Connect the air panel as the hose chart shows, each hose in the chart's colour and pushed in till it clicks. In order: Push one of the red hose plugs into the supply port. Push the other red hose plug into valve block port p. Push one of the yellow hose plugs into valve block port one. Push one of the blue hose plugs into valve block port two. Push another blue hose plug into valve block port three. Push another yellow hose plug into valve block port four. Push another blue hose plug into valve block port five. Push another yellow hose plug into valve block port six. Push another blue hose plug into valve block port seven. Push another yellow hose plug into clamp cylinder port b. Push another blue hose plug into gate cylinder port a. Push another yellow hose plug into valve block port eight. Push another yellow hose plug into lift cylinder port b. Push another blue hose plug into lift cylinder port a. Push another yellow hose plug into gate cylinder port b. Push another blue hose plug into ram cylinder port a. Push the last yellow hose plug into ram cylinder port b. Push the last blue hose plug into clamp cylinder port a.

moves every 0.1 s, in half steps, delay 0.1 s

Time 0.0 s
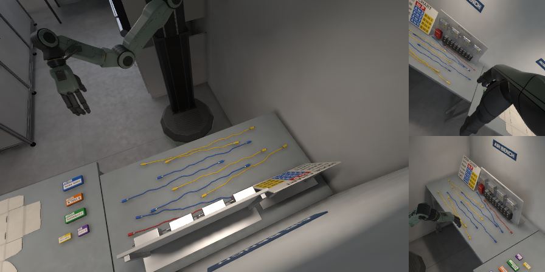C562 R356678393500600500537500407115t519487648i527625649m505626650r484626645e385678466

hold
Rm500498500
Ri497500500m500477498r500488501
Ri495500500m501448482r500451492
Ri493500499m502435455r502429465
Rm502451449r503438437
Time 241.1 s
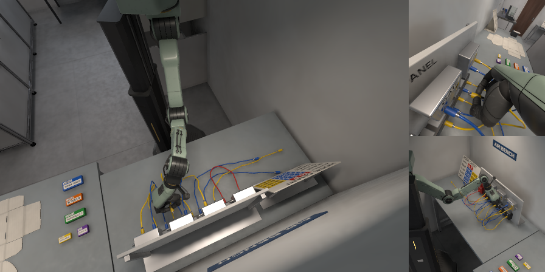C562 R461732283525595479409516462000t523544628i525569630m508553576r487551567e462705389

R515518467485508494500
R513514471489506496500
R509504478
R506500485
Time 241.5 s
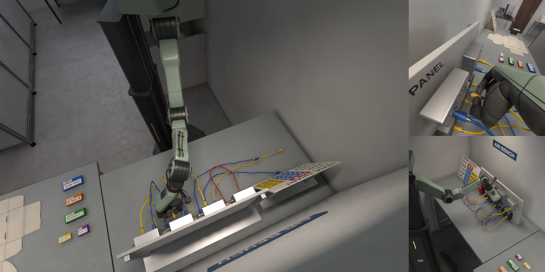C562 R463735277527592472408516464000t523544628i525569630m508553576r487551567e463705389

R506498489
R505498491
R505498491
R504500489
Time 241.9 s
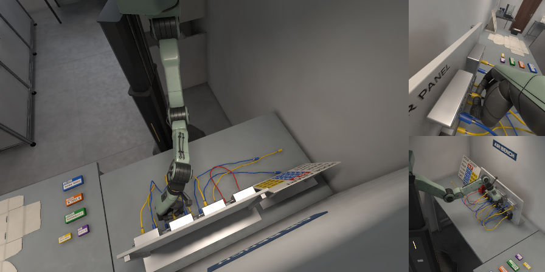C562 R464734275527592472408516464000t523544627i525569630m508553576r487551567e464703387

R506498489
R507498491
R509498492
R509498494
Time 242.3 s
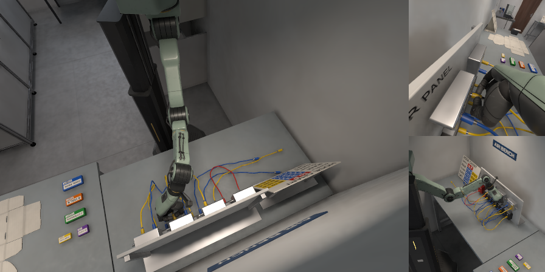C562 R464734274527592472408516465000t522544627i524570631m508553576r487551567e464702386

hold
Ri504479486m500501499r500501500
hold
R507498493
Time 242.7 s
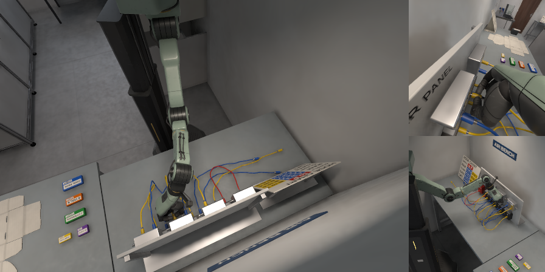C562 R465734274527592472408516465000t522545627i525570631m508554576r487551567e464702386

R512498488
R520498485
R521498480
R523500478
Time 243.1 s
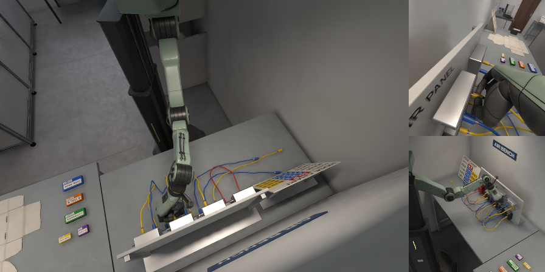C562 R465734273526592472408516465000t520545627i525570631m508554576r487552567e465701385

R519498481
R516494485
R511496492498498500500
R504498501
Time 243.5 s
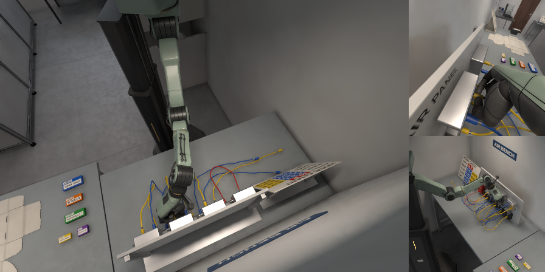C562 R466734272527592472407516466000t519545626i525570631m508554576r487552567e465700384

R501500506
R501500508
R501500508
hold
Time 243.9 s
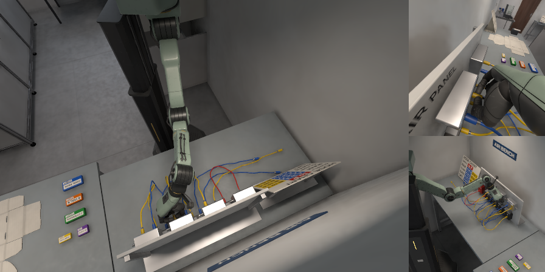C562 R466734272527592471408516465000t521545627i525570631m508554576r487552567e465702386

hold
Rt502510495i501489494
Rt499500500i500499500
Rt500499500i500501500
hold
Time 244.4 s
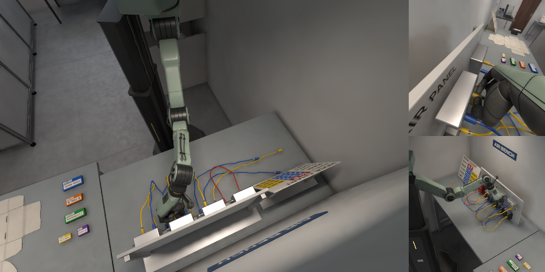C562 R466734272527592471408516465000t521545627i525570631m508554576r487552567e465702386

Rt500499500i500501500
Rt500498500
Rt500496500i500502500
Rt500497500i500502499
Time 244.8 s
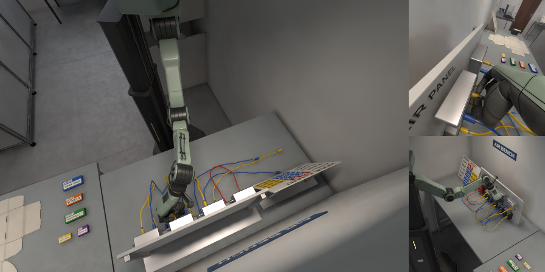C562 R466734273527592471408516465001t521544627i525572632m508554576r487552567e465702386

Ri500502499
hold
R498492502m500499503r500499502
R493480507t501499501i499500500m500498508r500498506
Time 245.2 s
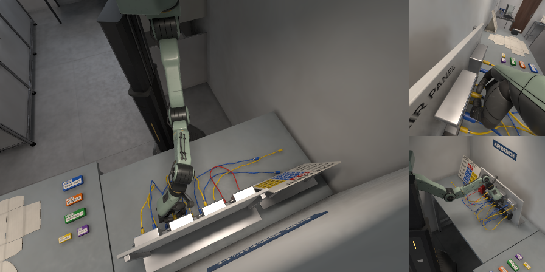C562 R466734273527592471408516464004t521541627i525574631m508554576r487552567e465702386

R488470516i499499500m500498509
R483468529t501499501m500499509r500499507
R479468546m500500506r500499506
R478472564m500501504r500499506
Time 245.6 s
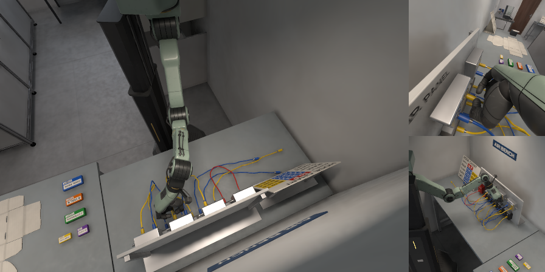C562 R463729277527592471408515465004t522540628i524574631m508552585r487550574e464704388

R489478577500494500500
R504482586500480500500m500500502
R517484590500472500500m500500501
R526486595498468502500
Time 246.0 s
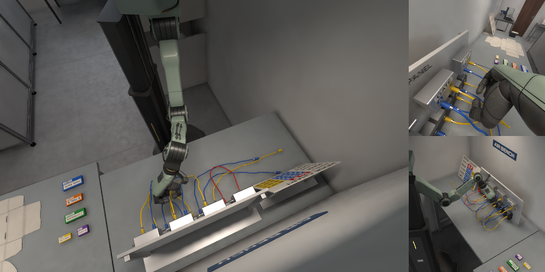C562 R461723293528592472410515458005t522539628i524574631m508553589r487549579e461713398

R532488596498466500500
R533488598498468500500
R526490583500472500500
R514496544500484500500
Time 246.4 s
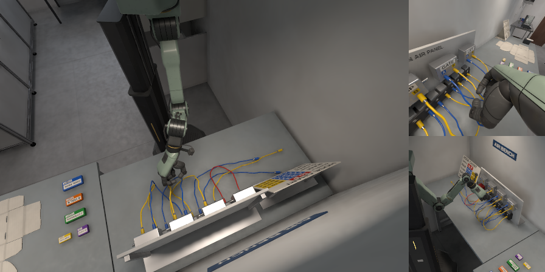C562 R468720314533591477422512438005t522539628i524574631m508552589r487549580e460723413

hold
R502502498
hold
B502500501
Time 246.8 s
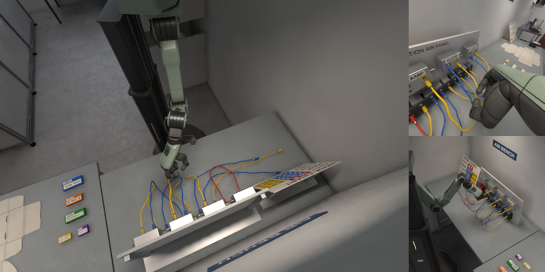C562 R469720320535591479427512433005t522539628i524574631m508552589r487549580e460725417

R500498502 B509500504
B520500509
B531500514
B541501519
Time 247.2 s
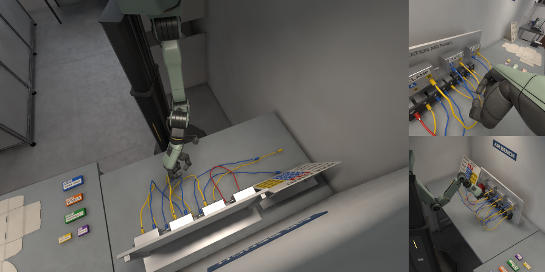C562 R474719321536591479428513432005t522539628i524574631m508552589r487549580e464725417

B548501523
B553501523
B555501524
B555501525
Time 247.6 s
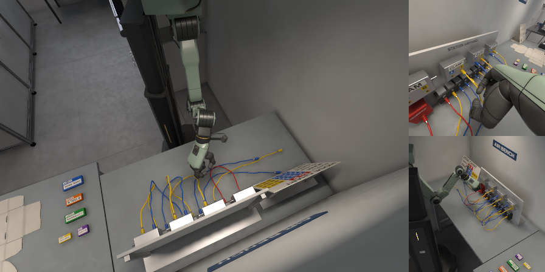C562 R505720323536591482432512427005t522539628i524574631m508552589r487549580e488725419

B552501524
B546501521
B538501517
B528501512
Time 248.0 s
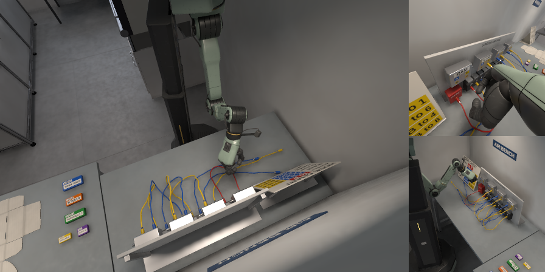C562 R538720328537592484438512423005t522539628i524574631m508552589r487549580e513725422

B517500507
hold
hold
R512536524498486500500 B500500500
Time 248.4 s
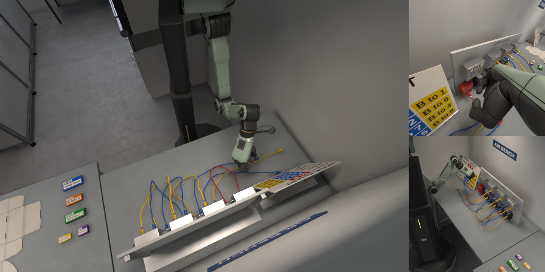C562 R550720330537592485440512421005t522539628i524574631m508552589r487549580e523725424

R531574550496474501500
R540588560496468499500
R540586558496468499500
R536586557496468499500
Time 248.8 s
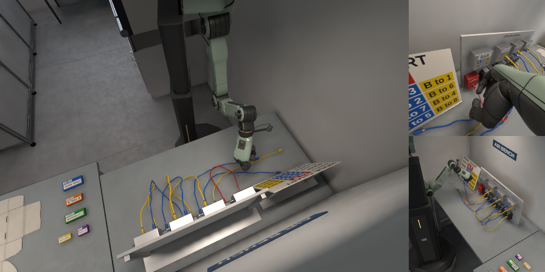C562 R555732339539591490453510412005t522539628i524574631m508552589r487549580e519730438

R536588555498468498500
R536588555498468498500
R538586555496466499500
R535580551496470499500
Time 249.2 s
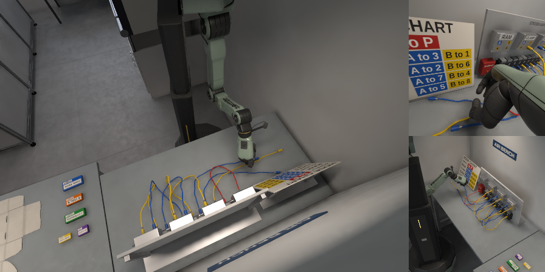C562 R563752351541591498476509403005t522539628i524574631m508552589r487549580e513734455

R528574544496476499500
R522572537498478498500
R519566529498480498500
R511542516498488500500
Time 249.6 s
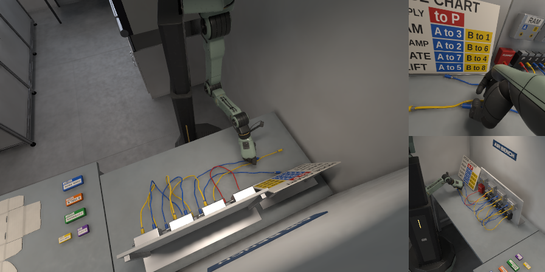C562 R569768361541591504496506400005t522539628i524574631m508552589r487549580e508734466

R505514505
hold
hold
R509512494500498498500
